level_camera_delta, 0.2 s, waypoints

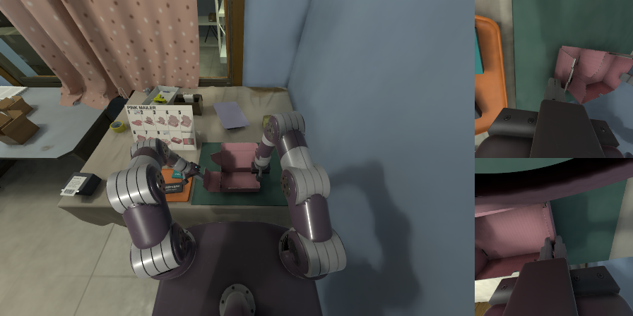R 121 797 437, 0 100 0, 100 0 0, 9. L -199 814 438, 52 85 1, 85 -52 1, 0. Base. Head 0 54. Camera 1617, 0 81 58, 100 0 0

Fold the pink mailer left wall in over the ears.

R500504500500501500496 L503513500500500494505 E500499
